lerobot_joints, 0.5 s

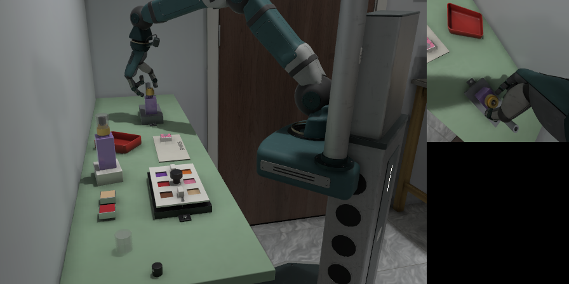R joints -8 35 72 63 -49, 637 65 916, -19 -48 -85, 53 68 -50, 25, tips 15 19 125, 15 75 126, 6 43 74. Torso joints 480. Camera -290 989 1218, 54 -76 -36, -82 -57 0
{"j1.pos": -7.9, "j2.pos": 34.6, "j3.pos": 72.4, "j4.pos": 63.2, "j5.pos": -48.8, "grip.pos": 26, "thumb_x.pos": 15.0, "thumb_y.pos": 19.2, "thumb_z.pos": 124.5, "index_x.pos": 15.0, "index_y.pos": 75.1, "index_z.pos": 125.8, "middle_x.pos": 6.0, "middle_y.pos": 43.3, "middle_z.pos": 74.1, "t1.pos": 480.0}

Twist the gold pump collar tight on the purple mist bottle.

{"j1.pos": -10.1, "j2.pos": 35.3, "j3.pos": 71.3, "j4.pos": 73.3, "j5.pos": -107.4, "grip.pos": 26, "thumb_x.pos": 15.1, "thumb_y.pos": 19.2, "thumb_z.pos": 124.6, "index_x.pos": 15.0, "index_y.pos": 75.0, "index_z.pos": 125.7, "middle_x.pos": 6.0, "middle_y.pos": 43.3, "middle_z.pos": 74.1, "t1.pos": 480.0}
